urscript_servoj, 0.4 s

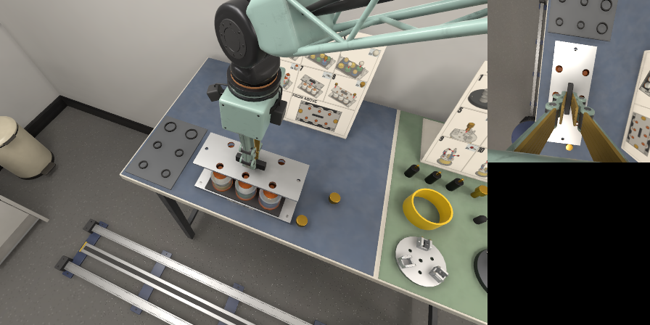R joints 23 41 83 0 57 -24, 831 -348 136, 0 0 -100, 1 -100 0, 13. Torso joints 59. Base. Camera 713 -27 680, 20 -47 -86, -92 -39 0
servoj([0.4091, 0.7084, 1.4465, -0.0020, 0.9907, -0.4202])
rq_move(236)
set_torso([0.059])
set_base([0.000, 0.000, 0.0000])

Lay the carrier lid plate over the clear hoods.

servoj([0.4104, 0.7136, 1.4471, 0.0043, 0.9898, -0.4176])
rq_move(255)
